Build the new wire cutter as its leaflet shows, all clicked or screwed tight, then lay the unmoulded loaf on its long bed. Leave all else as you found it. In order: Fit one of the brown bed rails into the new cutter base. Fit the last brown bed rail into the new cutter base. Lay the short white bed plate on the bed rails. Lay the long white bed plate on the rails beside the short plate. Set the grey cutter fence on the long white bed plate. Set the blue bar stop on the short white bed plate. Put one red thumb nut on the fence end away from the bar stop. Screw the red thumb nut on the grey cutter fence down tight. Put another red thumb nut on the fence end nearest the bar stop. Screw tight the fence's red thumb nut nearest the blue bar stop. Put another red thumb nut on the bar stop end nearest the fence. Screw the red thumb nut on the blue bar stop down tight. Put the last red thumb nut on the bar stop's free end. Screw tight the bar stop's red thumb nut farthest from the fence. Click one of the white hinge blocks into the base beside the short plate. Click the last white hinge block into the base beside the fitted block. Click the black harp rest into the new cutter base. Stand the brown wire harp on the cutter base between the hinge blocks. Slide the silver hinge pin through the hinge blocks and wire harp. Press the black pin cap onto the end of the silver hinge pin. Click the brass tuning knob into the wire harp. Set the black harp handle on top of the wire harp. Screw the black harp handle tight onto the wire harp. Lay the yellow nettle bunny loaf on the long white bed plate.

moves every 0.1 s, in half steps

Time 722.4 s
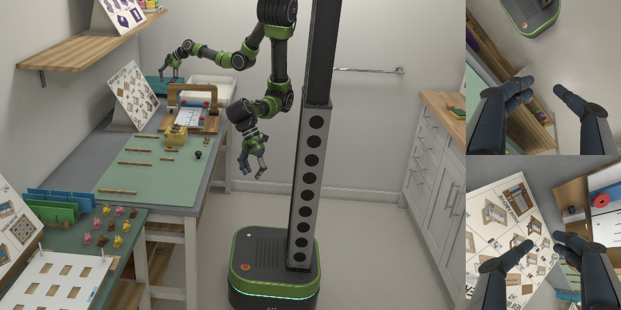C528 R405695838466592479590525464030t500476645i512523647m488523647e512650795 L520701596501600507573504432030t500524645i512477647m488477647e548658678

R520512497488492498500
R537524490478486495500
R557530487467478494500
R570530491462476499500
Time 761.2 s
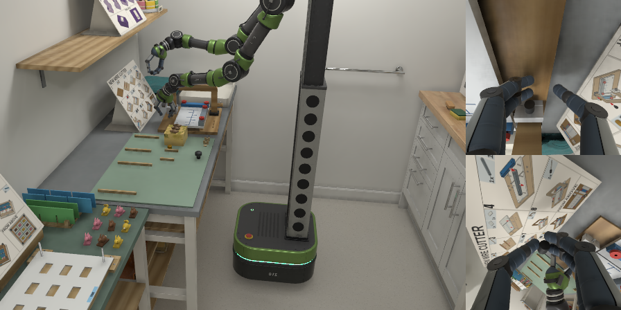C528 R385683843465585462576550541009t500486645i512510646m488514647e502643849 L409729799494596528400493503030t500524645i512477647m488477647e503648746

hold
hold
hold
R529504497498502487500 L503498508
R558510496492502476500 L502500517
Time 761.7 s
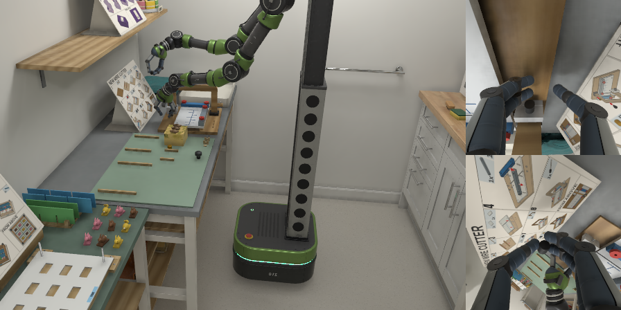C528 R386683843466586462577549541009t500486645i512510646m488514647e502644848 L409728799494596528400493503030t500524645i512477647m488477647e503648746

R581524495489504465500 L501498523
R590540495487504460500 L503498524
R590560495487504460500 L502498522
R586578495489504460500 L502498517
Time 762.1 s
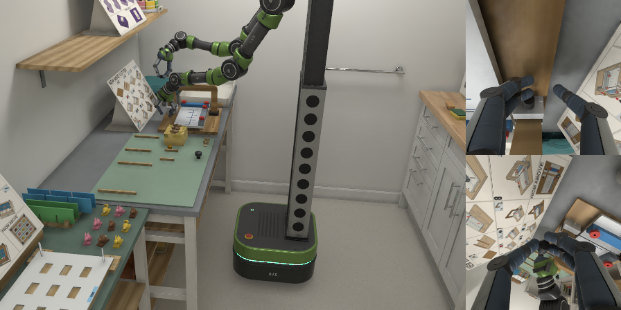C528 R400690842483588456587534536009t500486645i512510646m488514647e508647848 L409728803494596528400493503030t500524645i512477647m488477647e502647748

R575594494491504466500 L502500513
R564606495492504471500 L503498511
R550614494493502478500
R540616496495502484500 L503498504
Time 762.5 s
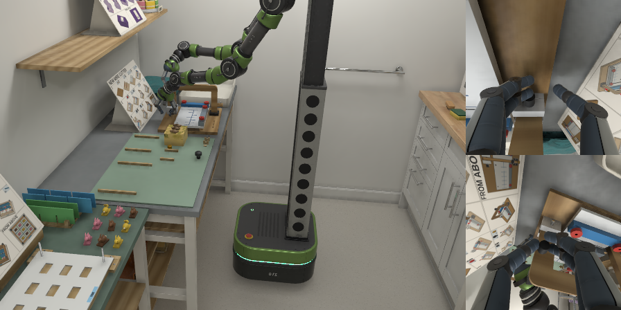C528 R411707841498587451592520532009t500486645i512510646m488514647e511649848 L409729806494596528400493503030t500524645i512477647m488477647e501646749

R526604498
R517588498498502495500
R510564498
R507546499501500498500
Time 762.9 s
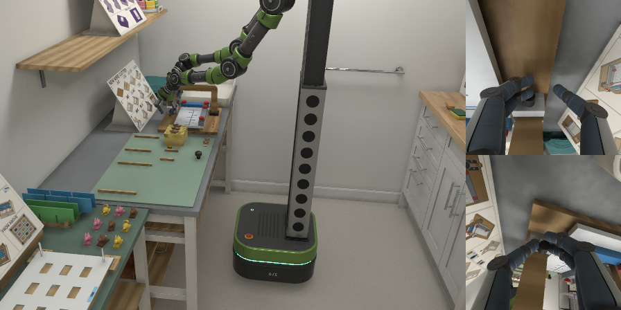C528 R415723840502586449594516531009t500486645i512510646m488514647e508647849 L409729806494596528400493503030t500524645i512477647m488477647e501646749

R504534500
R503528499
R503520499
hold
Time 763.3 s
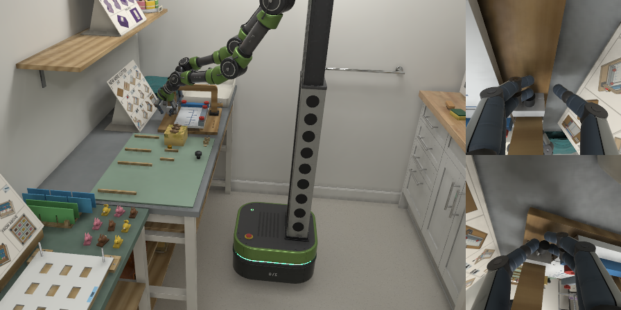C528 R415729841502586450594516532009t500486645i512510646m488514647e504644851 L409729806494596528400493503030t500524645i512477647m488477647e501646749

hold
hold
R504498497
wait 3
R504496497
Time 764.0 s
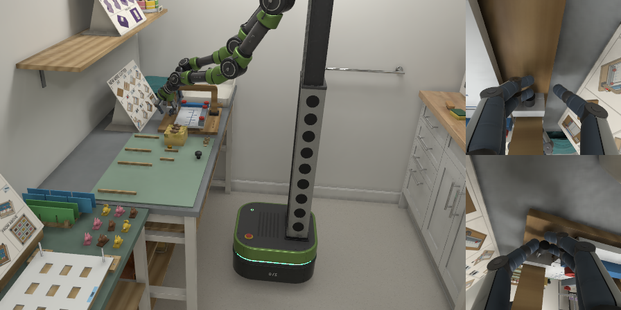C528 R415729841502586450594516532009t500486645i512510646m488514647e504644851 L409729806494596528400493503030t500524645i512477647m488477647e501646749

hold
hold
hold
R501496489504500500500
R500494482506500501500
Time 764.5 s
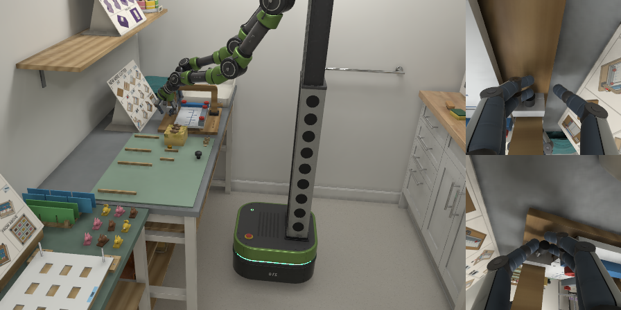C528 R415729840502587450594516532009t500486645i512510646m488514647e505645850 L409729806494596528400493503030t500524645i512477647m488477647e501646749

R499494479
R502496483
R503498486
R502498488
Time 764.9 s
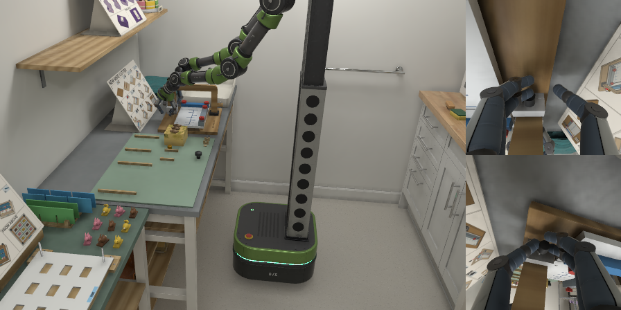C528 R415729837502588452593515532009t500486645i512510646m488514647e506646848 L409729806494596528400493503030t500524645i512477647m488477647e501646749

R501498489
R503498490
R502498492
hold
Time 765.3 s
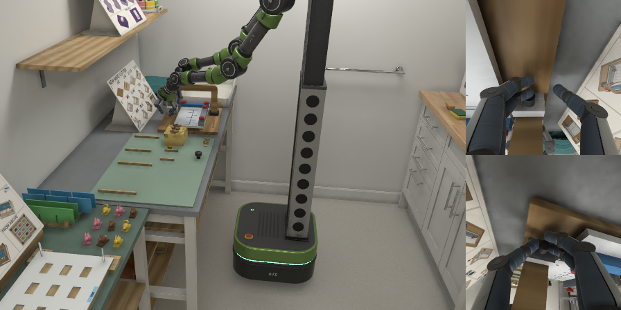C528 R415729836502588452593515532009t500486645i512510646m488514647e507646847 L409729806494596528400493504030t500524645i512477647m488477647e501646749

hold
hold
hold
R503498495
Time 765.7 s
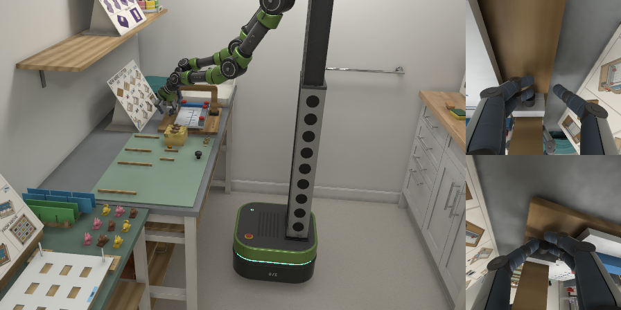C528 R415729836502588452593515532009t500486645i512510646m488514647e506646847 L409729806494596528400493503030t500524645i512477647m488477647e501646749

hold
R502498492m500497499
Rt500501500m500499500
Rt500499500i500501500m500501500
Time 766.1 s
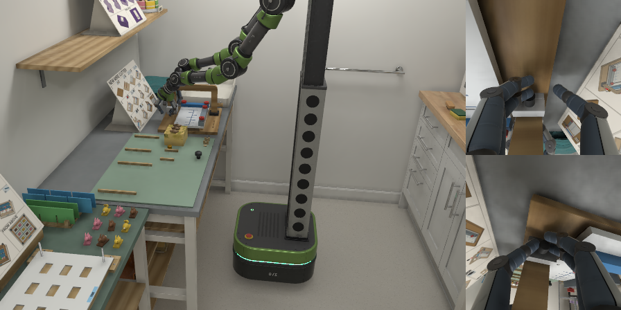C528 R415729835502588452593515532010t500485646i512510646m488515647e507646847 L409729806494596528400493503030t500524645i512477647m488477647e501646749

Rt500498500i500503500m500502500
Rt500496500i500504500m500503500
Rt500495500i500505500m500504500
Ri500506501m500503500
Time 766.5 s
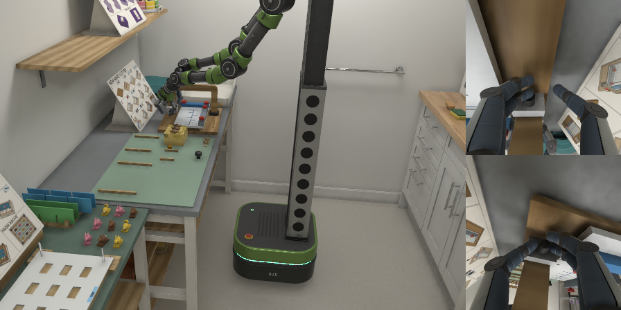C528 R415729835502588452593515532018t500481646i512514646m488518647e506646847 L409729806494596528400493503030t500524645i512477647m488477647e501646749

Rt500498500i500505501
hold
Ri500502500
R504496500
R503496511i500501500
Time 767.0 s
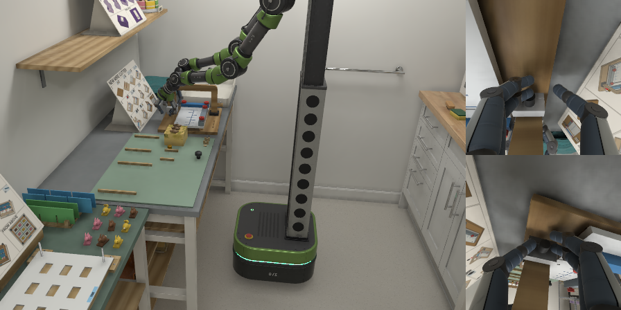C528 R415729835502588452593515532021t500480646i512518647m488519647e507646847 L409729806494596528400493503030t500524645i512477647m488477647e501646749

R503498520501502498500
R500498527504508497500
R498498526505516494500
R494498520507524490500
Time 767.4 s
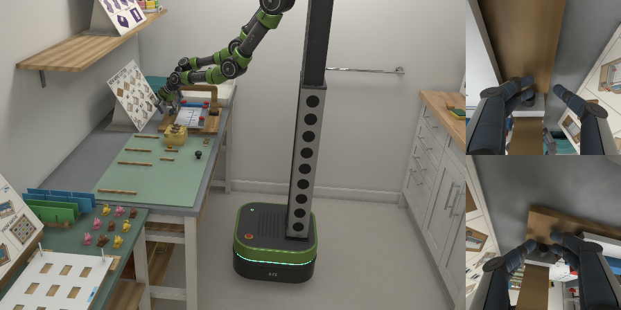C528 R414729839502589454595512527022t500480646i512518647m488519647e507646848 L409729806494596528400493504030t500524645i512477647m488477647e501646749

R494498511510530489500
R491498504511534488500
R490498502511536488500
R488498501511534488500
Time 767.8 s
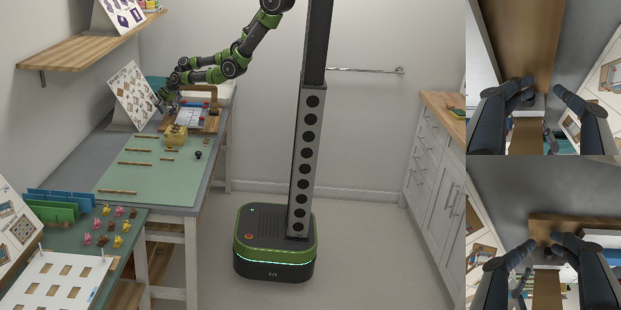C528 R412729840500591459600504508022t500480646i512518647m488519647e509648846 L409729806494596528400493503030t500524645i512477647m488477647e501646749

R489498499512532490500
R493498496
R497498492504512497500
R503498490 L502498501
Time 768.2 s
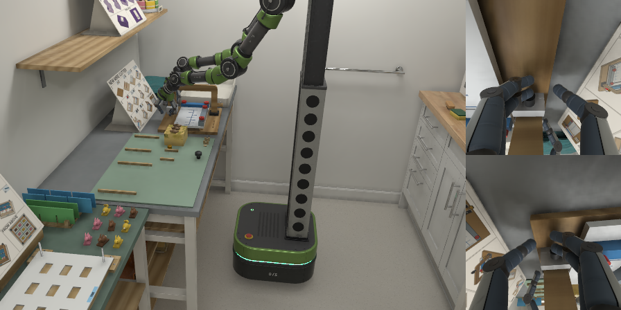C528 R411729840499593462600500497022t500480646i512518647m488519647e510649844 L409729806494596528400493503030t500524645i512477647m488477647e501646749

R503500490
hold
hold
R503498495
hold
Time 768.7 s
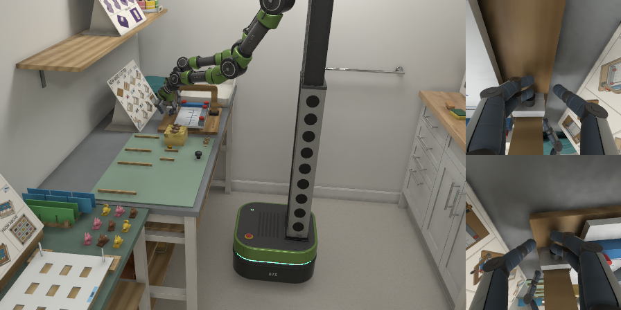C528 R411729840498593463600500496022t500480646i512518647m488519647e510649843 L409729806494596528400493504030t500524645i512477647m488477647e501646749

hold
R503498490 L501500507
R502500483m500501500 L502500513
R502500479 L502500517
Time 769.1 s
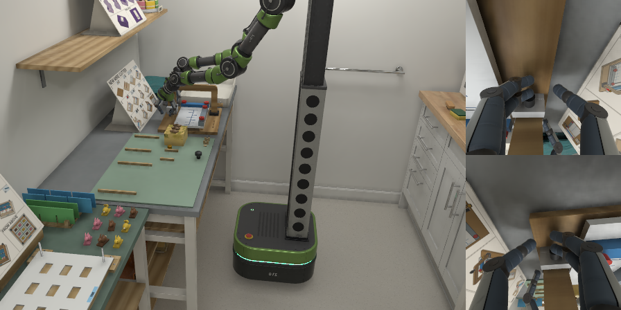C528 R411729839498593463600500496021t500480646i512518647m488518646e510649843 L409729806495596527400493504030t500524645i512477647m488478646e500646750

R502502474 L502498522
L501498523m500498501
R501502476
Rm500503502
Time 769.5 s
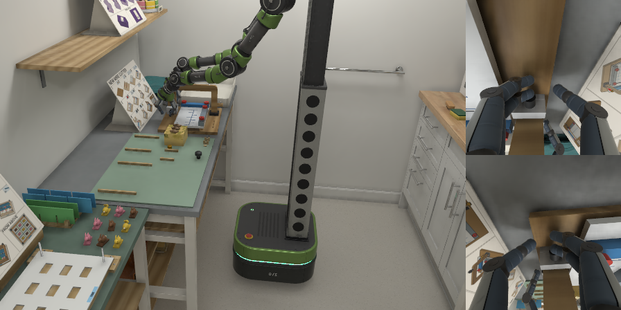C528 R411729839499593464600501497021t500480646i512518647m488518645e510649843 L409729806495597526400494505029t500524645i512477647m488478645e499645750

hold
Rm500503503 Lm500497503
hold
R503502472 L501496525m500496503
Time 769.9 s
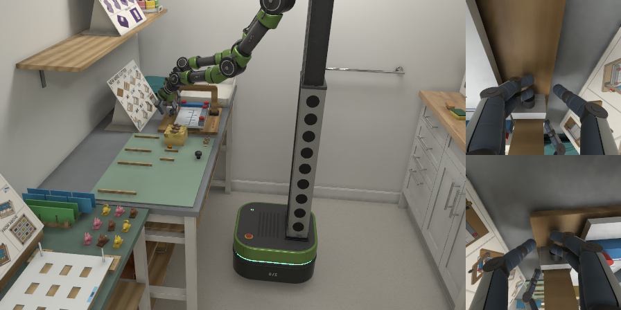C528 R411729839499593464600501497021t500480646i512518647m488518646e510649843 L409730806495596526400494505030t500524645i512477647m488477646e499645751

R505504469m500504503 L501492528m500497502
R506506467 L502490530
hold
Rm500505503
Lm500497503
Rm500506504
hold
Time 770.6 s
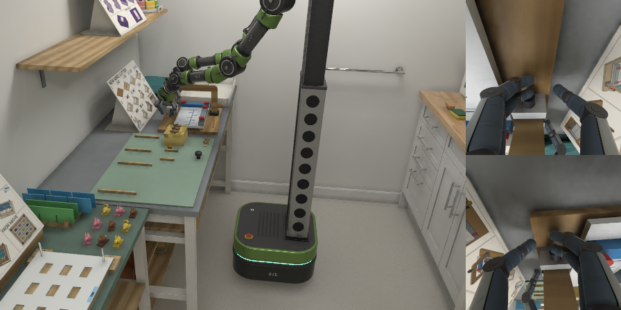C528 R411729839499594465600501498021t500480646i512518647m488517646e510649843 L409730807495597525400494506030t500524645i512477647m488477647e499645751

R504506466m500507504
R506506463 L499488533
R508506459 L499486538
R508508454m500508504 L499486540
R501498498500500500500t500501500 L503498499500500500500m500497502
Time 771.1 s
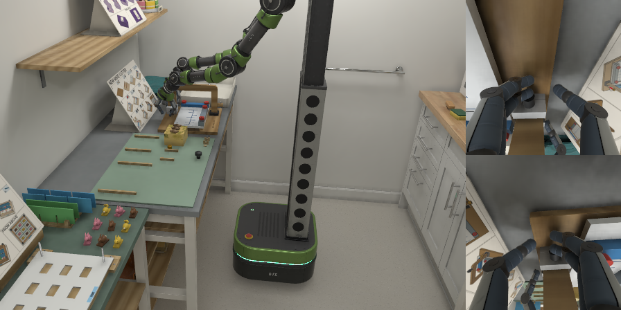C528 R411729839498594465600501498021t500480646i512518647m488517646e510649843 L409729807496597525400494507030t500524645i512477647m488477647e499645751

hold
Rm500509504 L503500499
Lm500498501
Rm500504501 Lm500498500
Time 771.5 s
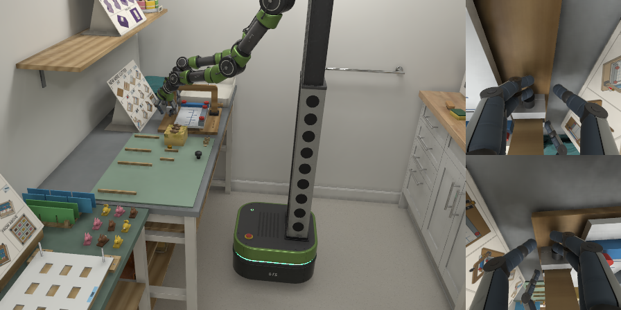C528 R410729839498594465600501499022t500481646i512518647m488522649e510649843 L409729806496597525400494507030t500524645i512477647m488476648e499645751

Rm500503501
Rm500502500 Lm500498500
hold
Rm500501499
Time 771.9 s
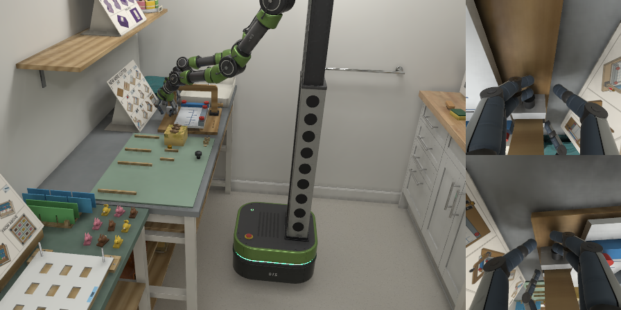C528 R411729839498594465600501498022t500481646i512518647m488521648e510649843 L409730806496597525400494507030t500524645i512477647m488477647e499645751

hold
R505502496498502499500t500499500 L504498502502496501500m500498500
R506504497494502499500m500501500 L504494502505494503500
R507504495492504498500 L504492502507492504500
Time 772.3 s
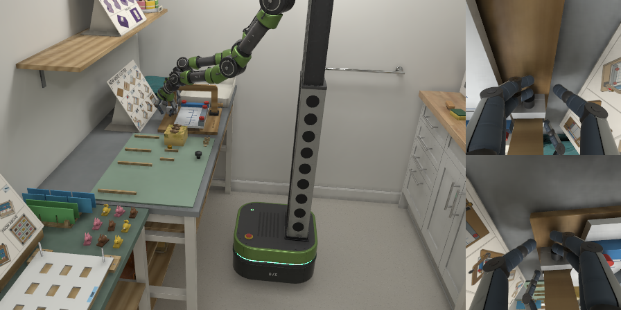C528 R411729839498593464600501497022t500480646i512518647m488520647e510649843 L409729806495596526400493505030t500524645i512477647m488476647e499645750

R507502495m500501500
Rm500501500
Rm500501500 Lm500499500
Rm500501500 L503496504502498501500
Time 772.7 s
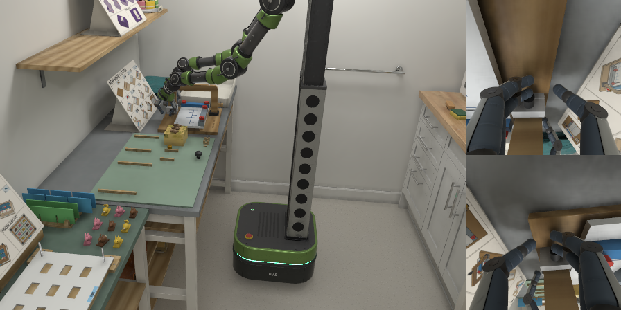C528 R411730839498593462600500496022t500480646i512518647m488519646e510649843 L409729806494596527400493503030t500524645i512477647m488476647e501646749

hold
hold
R504498502500498500500
R506498510497494501500
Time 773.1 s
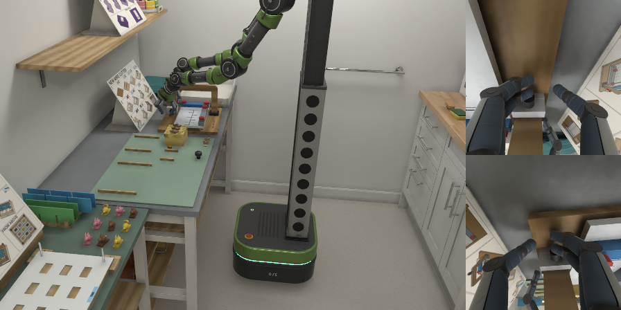C528 R411730839499593462600500497022t500480646i512518647m488519646e510649843 L409729806493596528400492503030t500524645i512477647m488476647e501646749

R509498509495484506500m500501501
R512498506491474509500 Lm500500501
R513498500489468512500m500499500
R513496498489466512500
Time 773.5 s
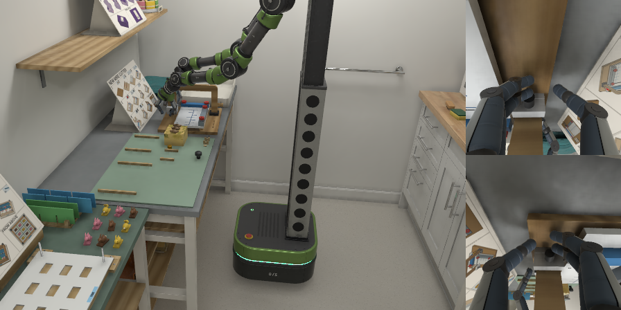C528 R413730840500591458599505511022t500480646i512518647m488520647e509648845 L409729806493596528400492503030t500524645i512477647m488477647e501646749

R513496496489466512500
R512494495490468515500
R513496489492472512500 Lm500500499
R511498483493480510500
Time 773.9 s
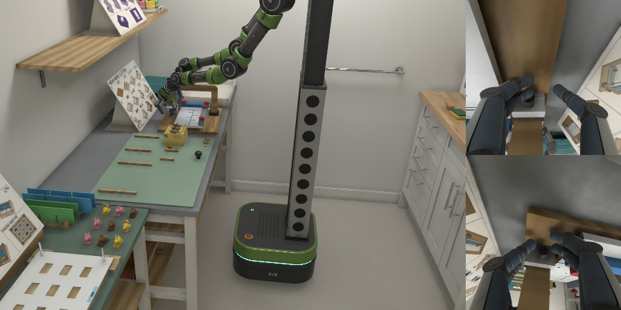C528 R415729838501588453595513528022t500480646i512518647m488519647e507647848 L409729806493596528400492503030t500524645i512477647m488477647e501646749

R506496480495488504500 L503496499
R504498479 L501496494
R503496481 L501496489
R505498482 L502496488
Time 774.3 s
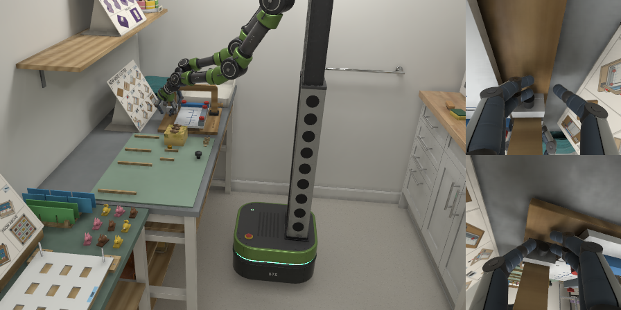C528 R415729836502588452594515531021t500480646i512518647m488517646e506646848 L409729805493596528400492503030t500524645i512477647m488477646e501647749

R505498487500500500500
hold
Rm500503501
R505500496
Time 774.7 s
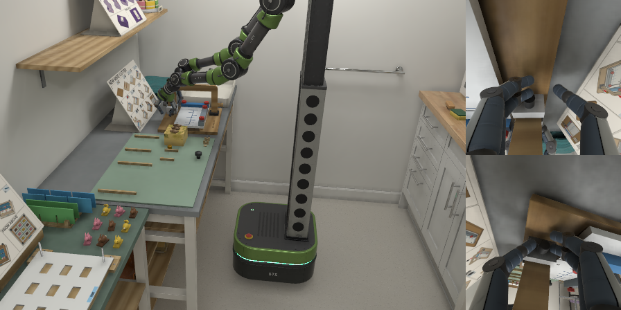C528 R415729835502588452594515532021t500480646i512518647m488517646e506646847 L409729805493596528400492502030t500524645i512477647m488477646e502647748

Rm500504501
hold
Rt500506500i500495500m500496500
hold
Rt500506500i500495500m500495500
Rt500503499i500498499m500498499
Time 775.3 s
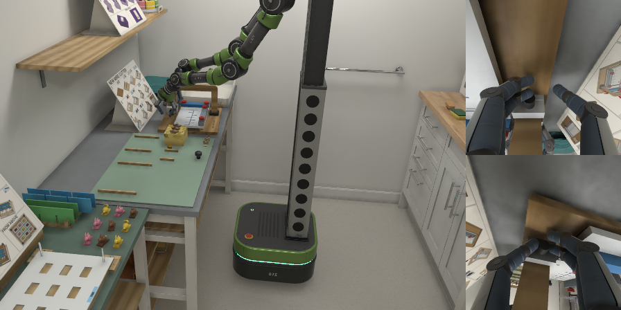C528 R415729834502588452594515532013t500485646i512514647m488515647e507646847 L409729804493596528400492502030t500524645i512477647m488477646e502647748

hold
Rt500503499i500498500m500497499
hold
hold
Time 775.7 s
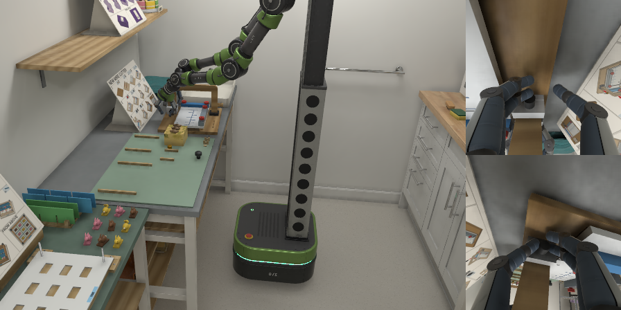C528 R415729834502588452594515531011t500486646i512512646m488515647e507646847 L409729804493596528400492502030t500524645i512477647m488477646e502647748

Rm500496499
hold
hold
R503498499
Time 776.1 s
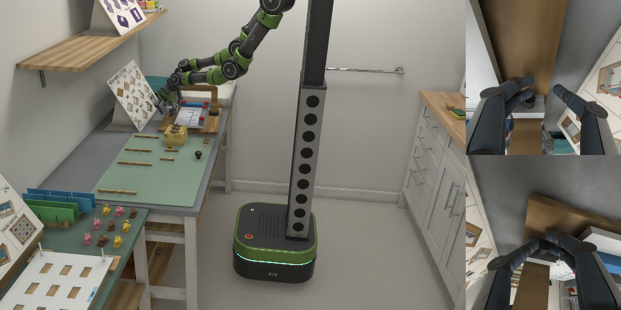C528 R415729834502588452594515531010t500486646i512512646m488514647e507647847 L409729804493596528400492502030t500524645i512477647m488477646e502647748

R504498502
R503496504
R502496505
R502498505
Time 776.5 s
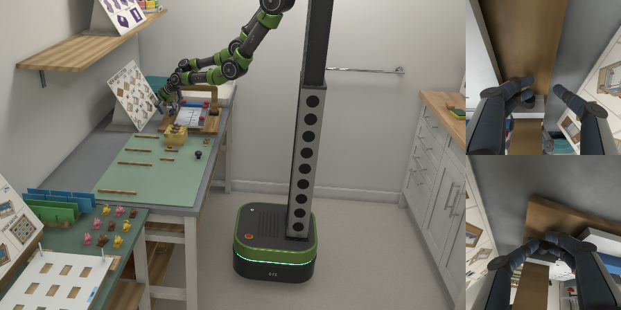C528 R415729835502588452594515531010t500486646i512512646m488514647e507646847 L409729804493596528400492502030t500524645i512477647m488477646e502647748

R503498504
hold
hold
hold
Rt500503499i500499499m500496499 L503498495507502508500
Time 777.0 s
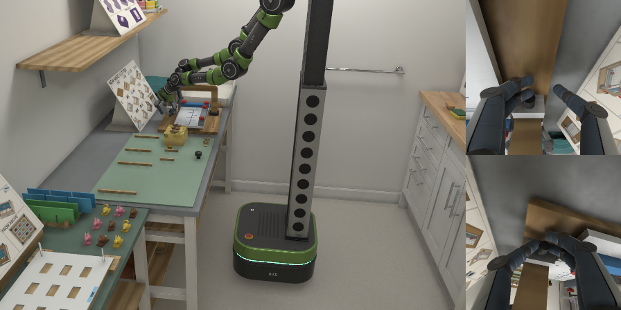C528 R415729836502588452594515531010t500486646i512512646m488514647e506646847 L409729804493596528400492502030t500524645i512477647m488477646e502647748

Rt500505498i500498499m500494498 L504496493513504518500
L505496491516506522500
R503496499t500505498i500498499m500493498 L504494493516506522500
R503496504t500506498i500497499m500492498 L503494499512504515500
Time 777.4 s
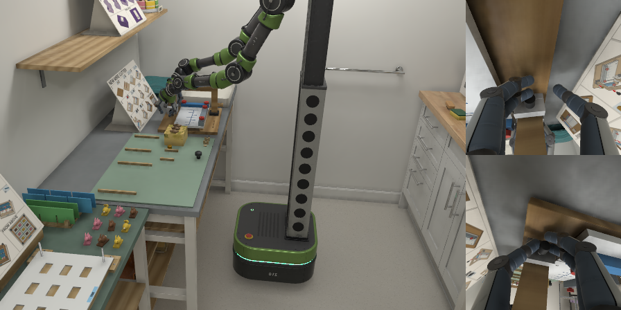C528 R415729836502588452594515531008t500487645i512510646m488514647e507646847 L409728804485592535402482504030t500524645i512477647m488477646e507651744

R503498508m500492497 L503496504
R501498512 L503498508503500504500
R502498513t500505498m500493497 L503500508
R503498508t500504499i500501500m500494498
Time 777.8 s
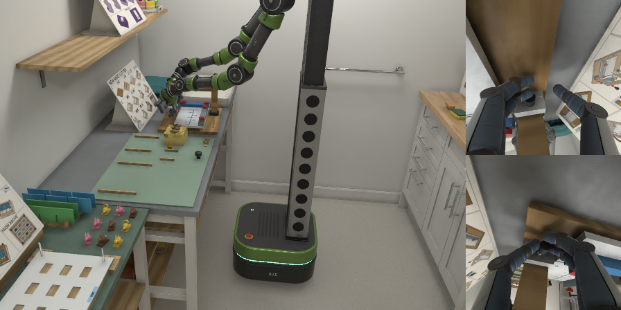C528 R415729837502588452594515531007t500487645i512508645m488514647e506646848 L409728805482591538402478504030t500524645i512477647m488477646e508651744

Rt500503499
L503498499
hold
hold
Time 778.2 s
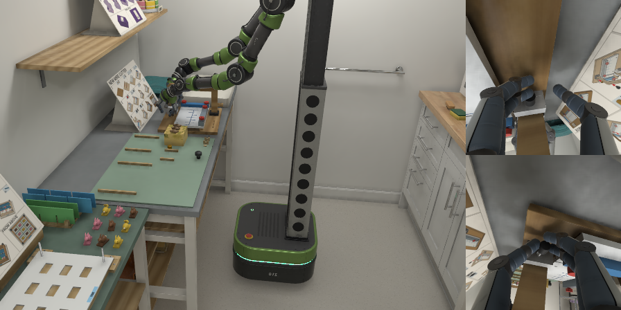C528 R415729838502588452594515531008t500487645i512509645m488514647e506646849 L409728805481591538402478504030t500524645i512477647m488477646e508651744

R502498496500494500500m500493498
R498496495500490500500t500504499
R499496493
R498496490
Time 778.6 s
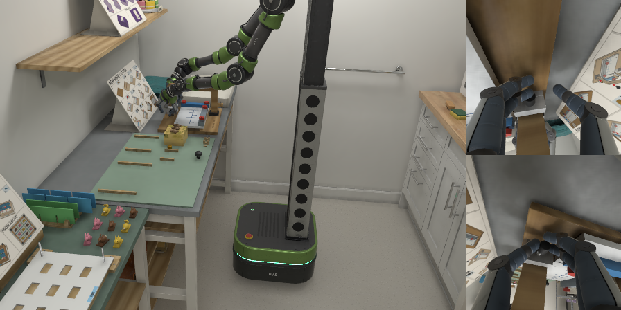C528 R415729838504588452592515535008t500487645i512509645m488514647e504644849 L409728805482591538402478504030t500524645i512477647m488477646e508651744

R502496488502498501500
R502496488t500503499i500501501m500495498
Rt500502499i500502501
R503498495t500501500m500496499
